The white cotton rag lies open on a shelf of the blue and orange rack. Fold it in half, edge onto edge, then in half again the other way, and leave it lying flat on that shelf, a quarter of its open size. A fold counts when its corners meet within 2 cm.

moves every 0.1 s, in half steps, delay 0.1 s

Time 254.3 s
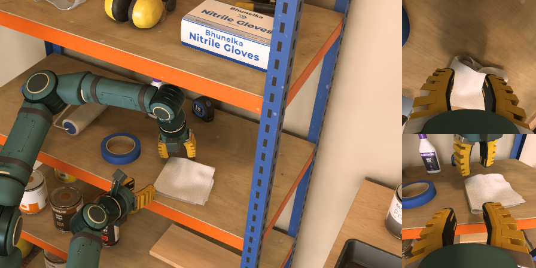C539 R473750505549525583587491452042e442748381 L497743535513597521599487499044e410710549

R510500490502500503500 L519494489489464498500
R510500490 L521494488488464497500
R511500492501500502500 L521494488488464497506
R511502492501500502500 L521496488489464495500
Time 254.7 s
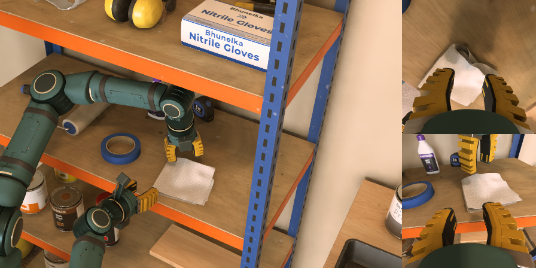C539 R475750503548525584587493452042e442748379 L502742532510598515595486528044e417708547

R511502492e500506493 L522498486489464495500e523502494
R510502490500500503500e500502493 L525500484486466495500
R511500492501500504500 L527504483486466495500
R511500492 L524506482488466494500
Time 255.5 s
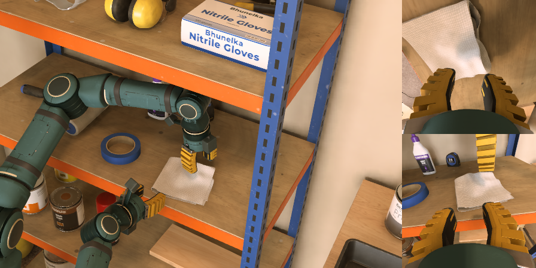C539 R480751500548525584588496452042e441748376 L512743525512599503568489573042e425709544

R510500490501500502500 L528506480488464494500e522510496
R511502492 L529508482486464495500
R511500492501500502500 L527508483489466495500
R510500493 L526512481488466494500
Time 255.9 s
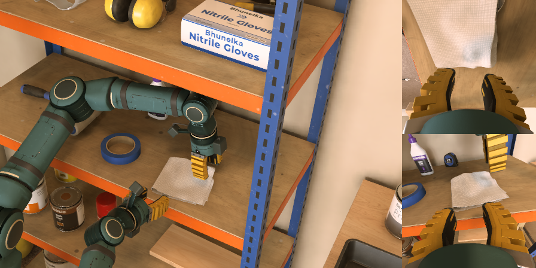C539 R482751498547525584588497452042e441747375 L517745522515599498550494587042e428710543

R513500491501500502500 L526520481488464494500
R511502492501500502500 L527530483488466494500
R510502493 L522526486490474497500
R505500496501500502500 L511514492
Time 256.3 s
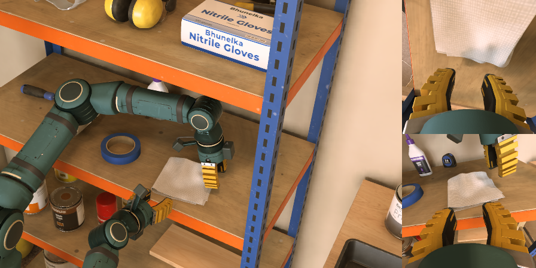C539 R485751496547525585588499452042e441747373 L523750518519598495525500597042e432712542

L502502499499496498500
Le498508504
hold
hold
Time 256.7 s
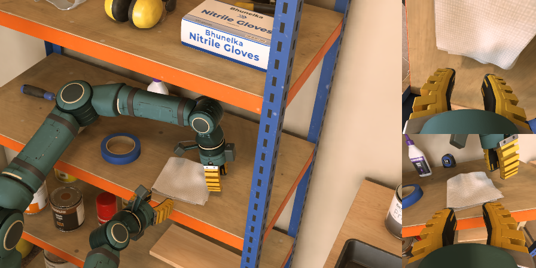C539 R485751496547525585588500452042e441747373 L523750518520598494523501597042e432712542

L500500500
L494504499500502500490
L487510499500504500500
L484518502
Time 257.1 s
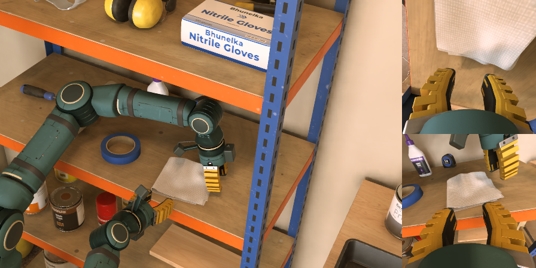C539 R485751496547525585588500452042e441747373 L522751517520598494525501597042e431713543

L488526501
L496528501
L500526500501500502496
L500520500
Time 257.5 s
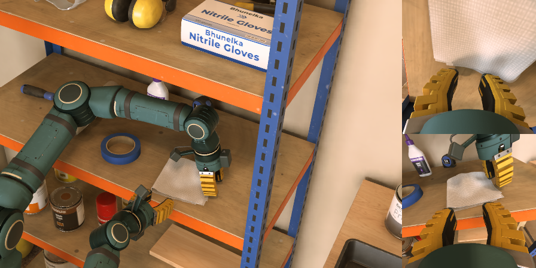C539 R485751496547525585588500452042e441747373 L521756518520598494525501597033e430714544

L502514499
L500510500
hold
L500502500
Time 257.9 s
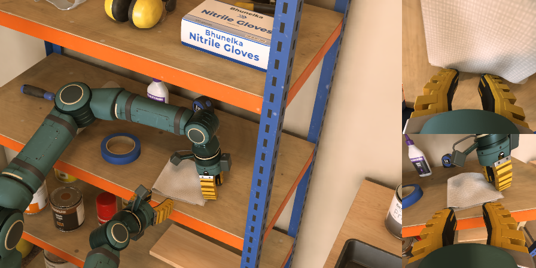C539 R485751496547525585588500452042e441747373 L521758518520598495525500597033e430715544

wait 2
L500502500
L500504500500500497505
hold
L499504498500500500506
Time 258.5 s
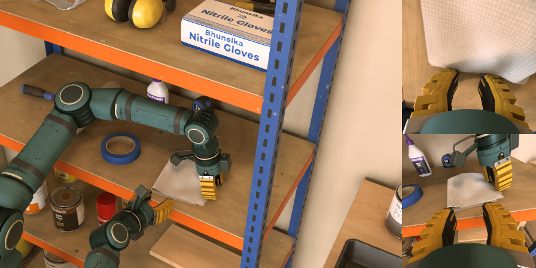C539 R485751496547525585588500452042e441747373 L521758518521598495525500597034e430715545

L499504496
L499504496
L499504496
L499506496500500500506
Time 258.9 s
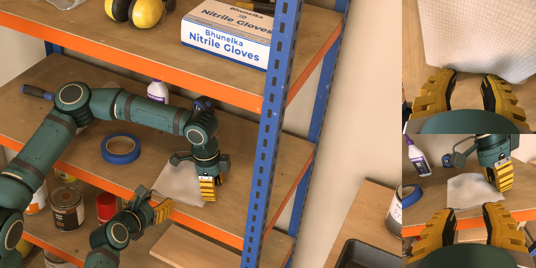C539 R485751496547525585588499452042e441747373 L520759517520598495525500597040e430715545

L500506493
hold
L500504497
hold
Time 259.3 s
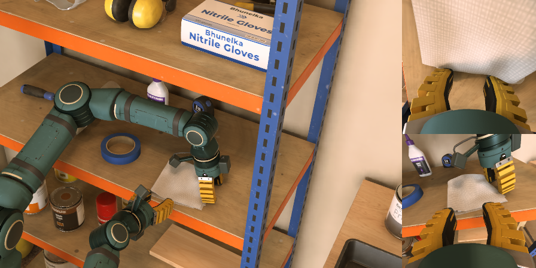C539 R485751496547525585588499452042e441747373 L520759516520598494525500597048e430715544

hold
L502500499
L503496498502500499490
L504484495502496499500e500494497
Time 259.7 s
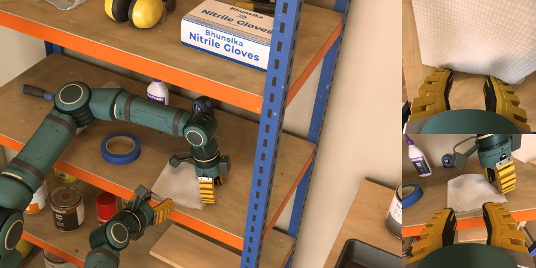C539 R485751496547525585588500452042e441747373 L520758516520598494525500597048e430715544

L503472490502492499490e505490494
L502460486
L501458487
L500510503500500500491
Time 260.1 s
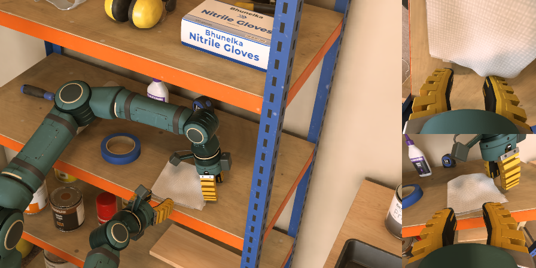C539 R485751496547525585588500452042e441746373 L521752514521598496522499598041e431711542

hold
hold
L500498500
hold
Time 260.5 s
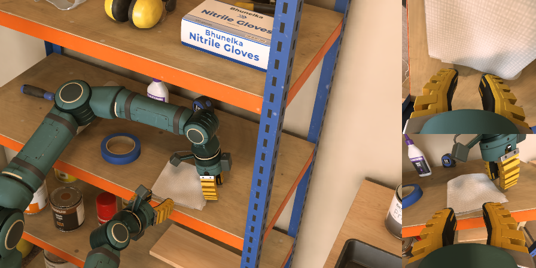C539 R485751496547525585588500452042e441747373 L521755514521598496522499598035e431713543

hold
L502498499
L501478494
L500462490498500501500e504488492
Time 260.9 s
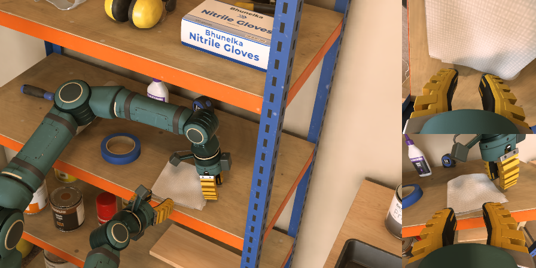C539 R485751496547525585588500452042e441747373 L521755514521598496522499598035e431712543

L500468493e504492495
hold
hold
L500500500
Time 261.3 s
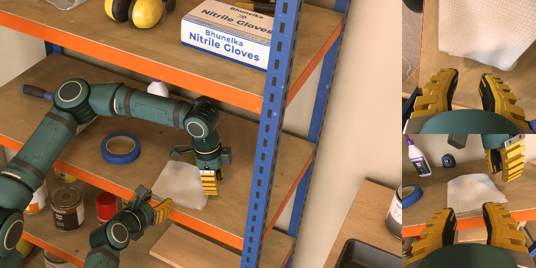C539 R485751496547525585588500452042e441746373 L521750513520598495522500598035e431711542

R504500502500498500465 L500500497500502500496
R520504510498492501500 L501506494502512499506
R539508519498484501500 L501512492504524499500
R540508521498482501500 L502514489504526499500
